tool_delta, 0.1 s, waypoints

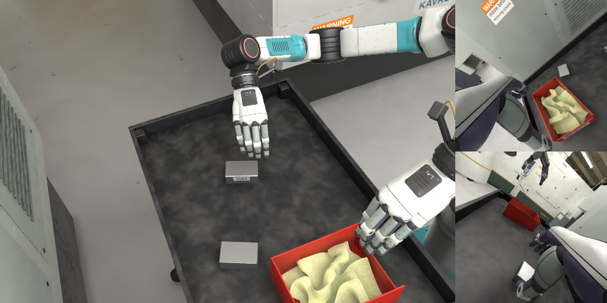R 20 765 708, 6 97 -24, 9 -25 -97, 73, tips 13 3 122, 23 91 122, 3 90 124, -12 87 120, -29 88 105. L 218 616 380, 0 100 0, 93 0 36, 93, tips 15 10 122, 21 -103 119, 4 -105 123, -13 -106 119, -28 -102 98. Camera 1698, -6 74 67, 100 8 0

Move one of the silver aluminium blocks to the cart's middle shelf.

R467514506504497506502t500499500i499500500m500502499r500504499l501503499 L499500500
